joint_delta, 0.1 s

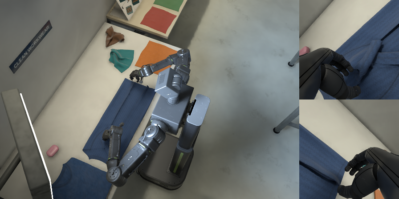R joints 13 67 -37 133 26 -72 64, 420 -266 882, 0 0 -100, 100 -10 0, 30, tips 13 18 104, 18 61 105, 4 61 105, -10 61 102, -23 63 92. L joints 52 71 -79 137 39 -73 72, 374 224 881, -20 0 -98, -98 0 20, 30, tips 13 -18 104, 18 -61 105, 3 -61 105, -11 -61 102, -23 -63 92. Torso joints 740. Base. Camera -87 769 2641, 17 -46 -87, -92 -39 3

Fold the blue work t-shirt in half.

R500500500500500501500501t500500500i500501500m500500500r500499500 L500500500500500499500499t500500500i500499500m500499500r500500500l499500500 B500500498
